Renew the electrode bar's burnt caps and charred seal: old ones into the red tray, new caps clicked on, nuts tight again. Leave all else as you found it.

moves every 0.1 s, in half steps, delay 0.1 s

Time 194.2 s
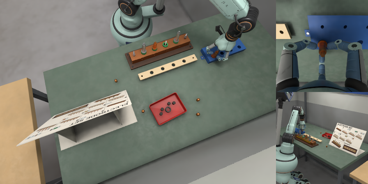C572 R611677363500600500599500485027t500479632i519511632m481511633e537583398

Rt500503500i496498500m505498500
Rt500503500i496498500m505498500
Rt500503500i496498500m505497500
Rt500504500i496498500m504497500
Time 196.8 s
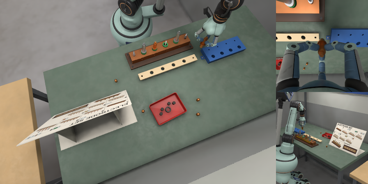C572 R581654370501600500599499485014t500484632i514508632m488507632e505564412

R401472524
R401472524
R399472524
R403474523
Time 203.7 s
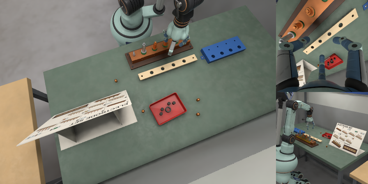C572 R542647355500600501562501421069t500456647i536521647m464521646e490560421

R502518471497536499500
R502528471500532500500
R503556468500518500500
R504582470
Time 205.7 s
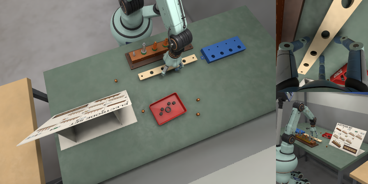C572 R543684344500600501536500407073t500455647i539522646m461522646e503568400

hold
Rt500506500i495497500m505497500
Rt500512500i490494500m510494500
Rt500512500i490494500m510494500
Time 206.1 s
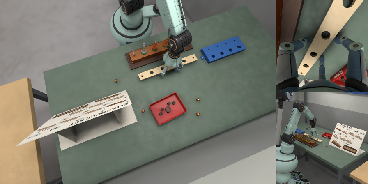C572 R543684344500600500536500407068t500459647i537521646m464521646e503568400

Rt500501500i499499500m501499500
Rt500503499i497498499m503498499
Rt500508497i492495497m508494497
Rt500510496i489493496m511493496
Rt500510497i492494497m509493497
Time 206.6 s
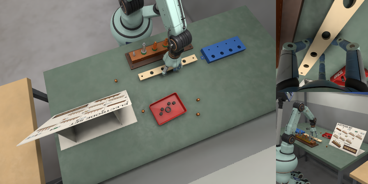C572 R543684344500600500536500407052t500464646i528518645m472518645e503568400

Rt500514496i492492497m509492497
Rt500514497i494492498m507491498
Ri494491498m506491498
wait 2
R500488500t500513497i495490498m505490498
R500472500
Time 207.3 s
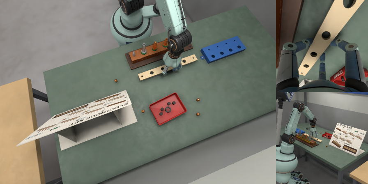C572 R543684344500600500536500407049t500464647i526517645m474517645e503568400

R499452503
R497436508
R493418518t500514496i496491498m504490497
R489406531
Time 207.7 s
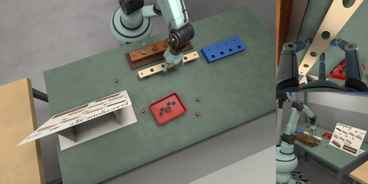C572 R542672345500600500536500407050t500463647i526516646m474516646e499564408

R482406549
R477416562502500499500
R475428568i497490498m503490498
R476444570502498499500
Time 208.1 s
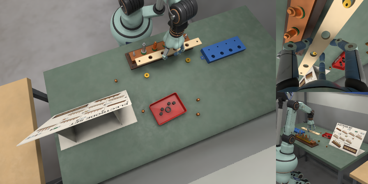C572 R539655354501600500536499407050t500463647i527516646m474516646e491560421

R481474556
R485500541504500498500
R493520523
R497530508i490494496m510494496
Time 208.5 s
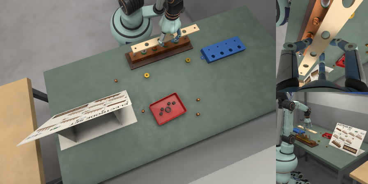C572 R534649367502600500536499407050t500463647i527516646m473515646e482559433

R499520503
R498506501501500502500
Ri493492496m506493497
Ri495491497m504492498
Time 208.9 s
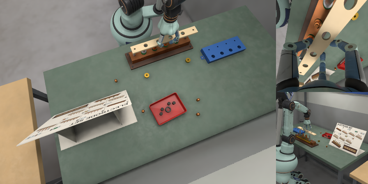C572 R534652368502600501536500407047t500464647i524518645m477516645e483559432

hold
hold
R500498509i496490498
R496500517503498501500
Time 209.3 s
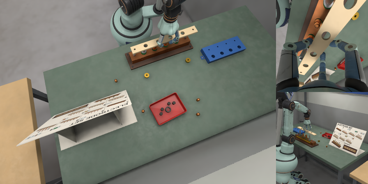C572 R534652368502600501536500407046t500464647i523517645m477516645e482559432

R494500520503498503500
R493500518
R493500518503500501500i496490497m503491498
R493500518503500503500
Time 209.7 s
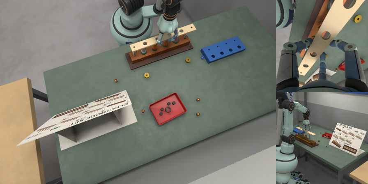C572 R532653372500600503537502407046t500464647i524517645m477516645e480559434

R496502511
R499506503
R500514500
R500520500i497490498m502491498
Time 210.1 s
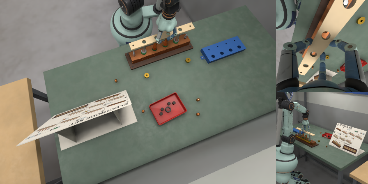C572 R531654374499600504537504407046t500463647i524516645m477516645e480559434

R500522500
R500522500
R500524500
R500524500
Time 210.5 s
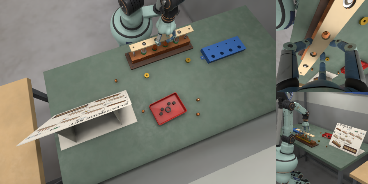C572 R531659374499600504537504407047t500463647i524516645m477516645e482559432

R501518497i498489497m501491498
R501516497
R498514501
R498512505
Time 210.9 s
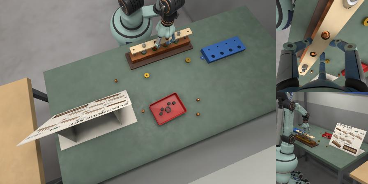C572 R532664374499600504537504407047t500463647i524516645m477515645e483559430

R500510500
R501510497
R500512500i499490498m500492499
R498512505
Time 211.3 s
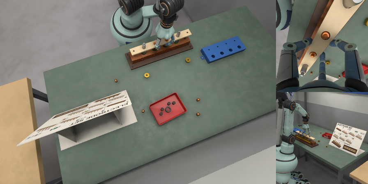C572 R532666374499600504537504407047t500463647i524516645m477515645e484559429

R500510500
R501510497
R500512500
R498510505
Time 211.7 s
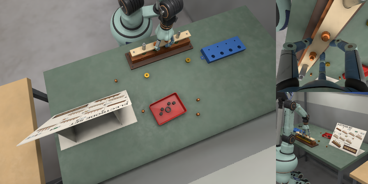C572 R532669374499600504537504407047t500463647i524516645m476515645e485559428

R499508503
R500510500
R500508500
R500508500t500511497i498495499m501496499
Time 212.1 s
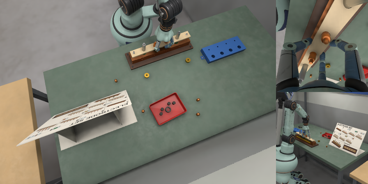C572 R532671374499600504537504407047t500463647i524515644m477515645e486559427

Rt500504499i500498500m500498500
Rt500499500i501501500m499501500
Rt500497500i504501500m497502500
Rt500495500i505502501m495502501
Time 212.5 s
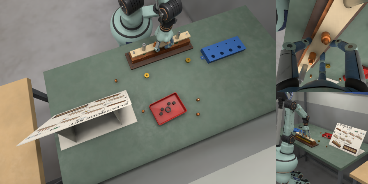C572 R532672374499600504537504407049t500461647i524517644m476516645e486559426

Rt500490499i514506501m485507501
Rt500494500i513506502m487506502
Rt500499500i509504501m491504501
hold
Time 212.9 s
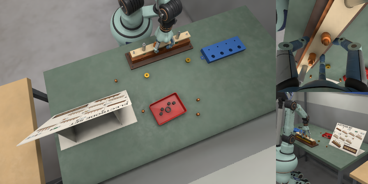C572 R532672374499600504537504407073t500453647i537522646m464522647e486559426

Rm498500500
hold
hold
R498494501495502498500
R499490503492502497500t500506500i495497500m505497500
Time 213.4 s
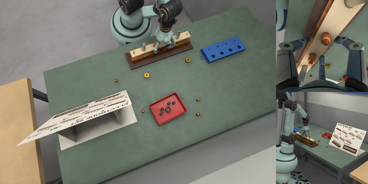C572 R532672374500600503537503407074t500455647i538523646m461522647e486559427

R499492503t500512500i490494500m510494500
Rt500512500i490494500m510494500
Rt500502500i498498500m503499500
Rt500505498i495496498m505496498
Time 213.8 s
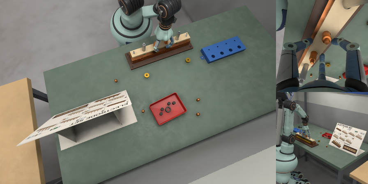C572 R531671374500600501537500407057t500463647i531519646m469519647e484559429

Rt500510496i490493496m510493496
Rt500513496i487491495m513491495
Ri490492497m510492497
Rt500515496i492491497m509491497
Ri494491498m507491497
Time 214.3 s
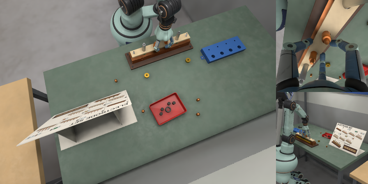C572 R531671374501600500537500407048t500464646i525517645m475517645e484559429

Rt500514496i494490498m506490497
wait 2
R501498497i495489497m505489497
R500498496498500501500
R500500500
R498500505
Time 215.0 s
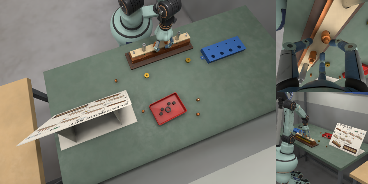C572 R532671374500600500537500407048t500463646i525516645m475516645e484559429

R498500501i496490497m504489497
R500502496
R500502500
R500502504i497490498m503490498
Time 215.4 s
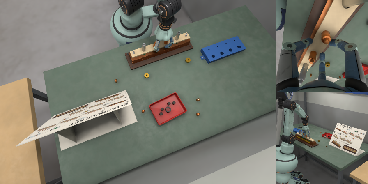C572 R531671374500600500537500407048t500463646i525516645m475515645e484559429

R499504503
R500506500
R500508500i498489498m503489498
R500508500t500512497i498492498m502492498
R500508500t500504499i499497499m501497499
Rt500499500i501501500m499501500
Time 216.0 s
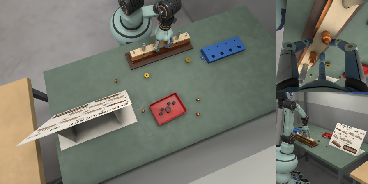C572 R531671374500600500537500407049t500462646i525515645m475515645e484559429

Rt500497500i503502500m497502500
Rt500496500i505502501m495502501
Rt500491500i514506501m487506501
Rt500494500m488506501
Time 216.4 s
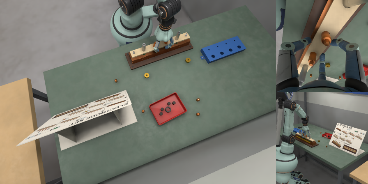C572 R531672374500600500537500407061t500457646i531519646m469518646e485559428

Rt500498500i508504501m492504501
hold
hold
R500482500t500501500
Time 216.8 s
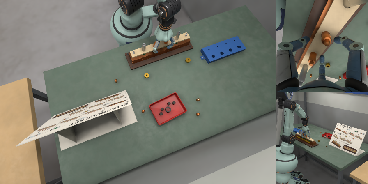C572 R531672374500600500537500407074t500454647i539523646m461522647e485559428

R499460498
R494440492
R490430482500498500500t500506500i495497500m505497500
R487444475500486500500t500512500i490494500m511494500
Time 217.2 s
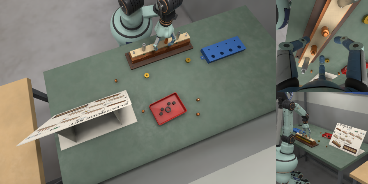C572 R531662373500600499537499407074t500455647i539523646m461522647e482559432

R485468470500472500500t500512500i490494500m511494500
R482484464500466500500m507496500
R479490461501462502500t500504499i494497499m506497498
R477496458501462502500t500504500i496498500m503498500
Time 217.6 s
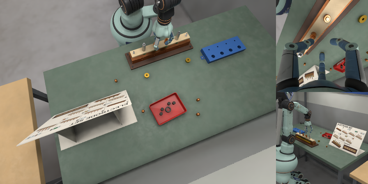C572 R527655366501600500556499417049t500468647i528517646m472516647e482559434

R475498452498462501500t500504499i496497499m505497499
R474500450498462501500t500508498i491494497m510494497
R475500452498464501500t500502500i498498500m502499500
R476502454498462501500t500498501i502501501m497502501
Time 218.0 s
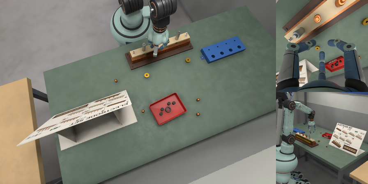C572 R521655355501600500577500437033t500474645i521512645m480512645e487559429

R474502455498462501500m495503502
R474506457498462501500
R478508459498462501500
R481512462498462501500
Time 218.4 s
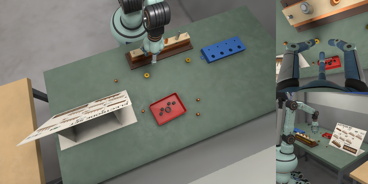C572 R515656344501600500594499465041t500471646i525514646m475514647e491560421

R483520466498464501500
R481534467500470500500
R480550465500478500500
R484566472498488501500
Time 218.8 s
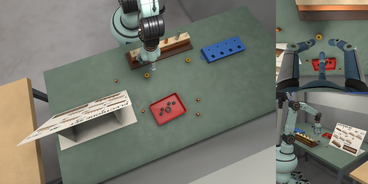C572 R511663336501600501599499488041t500471646i525514646m475514647e493562412

R491574484
R497562493
R499542498
R498520501
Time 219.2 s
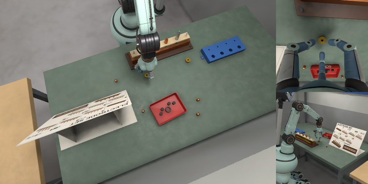C572 R510677334501600500599499490041t500471646i525514646m475514647e494565405

hold
hold
hold
R502510499
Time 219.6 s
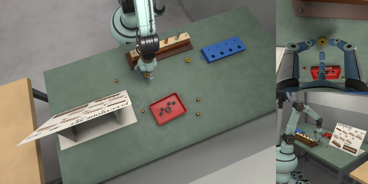C572 R510677334501600500599499489041t500471646i525514646m475514647e494565404

R502522499
R500528500
R500528500
R500526500
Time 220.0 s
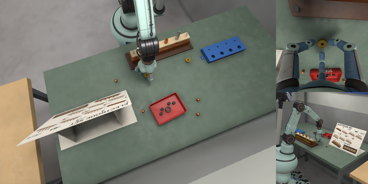C572 R510683334501600500599499489041t500471646i525514646m475514647e495566401

R500522500
R500512500
hold
hold
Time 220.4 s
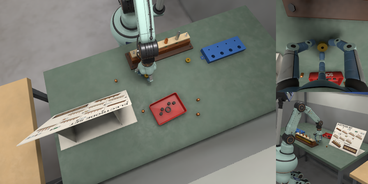C572 R510686334501600500599499489041t500471646i525514646m475514647e495567400

Rt500504500i496498500m504497500
hold
Rt500504500m504497500
Rt500504500i496498500m505498500
Rt500504500m505498500
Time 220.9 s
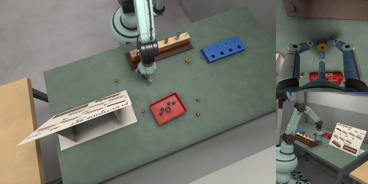C572 R510686334501600500599499489031t500476646i521512646m480511647e495567400

Rt500504500i496498500m505498500
Rt500504500i501500500m500499500
Rt500504500
Rt500502499i496498499m505497498
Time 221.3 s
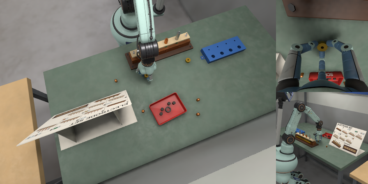C572 R510686334501600500599499489027t500480647i520511647m481511647e495567400

Rt500505497i489494496m511494495
Rt500508496i484492493m516492492
Rt500509496
hold
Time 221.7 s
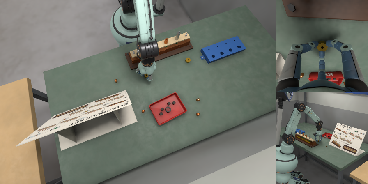C572 R510686334501600500599499489024t500480646i519510646m483509646e495567400

Rt500509496
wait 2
R500482500
R498462501
R495438509
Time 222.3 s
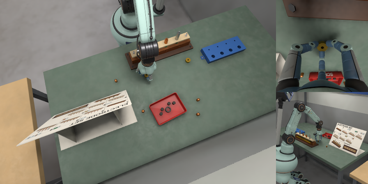C572 R510684334501600500599499489024t500481646i519510646m483509646e495567400

R490426517500494500500
R487436521500482500500
R487456521501470502500
R485466522503464501500
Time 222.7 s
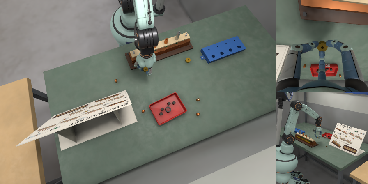C572 R508670337501600499600499495024t500481646i519510646m483509646e493563411

R483470525502462499500
R481472530500464500500
R479472533500464500500
R479474533500464500500
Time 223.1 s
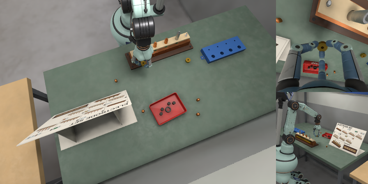C572 R504663344501600500596499527024t500481646i519510646m483509646e491560422

R479474533501464502500
R479474533501464502500
R479472533500462500500m515494493
R479472533502464499500
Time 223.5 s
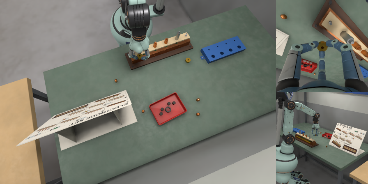C572 R499657351500600500585500553024t500481646i519510646m483510646e490559432

R481474530501466502500
R481478530501464502500
R482486530500466500500
R484498524502472499500
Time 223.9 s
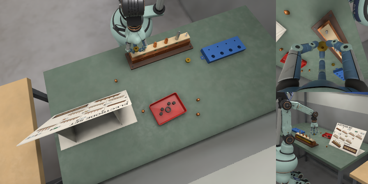C572 R494652358500600500568500574024t500481646i519510646m483510646e490558440

R486512519501478502500
R492528512501488502500i485494493
R496536506
R498534501
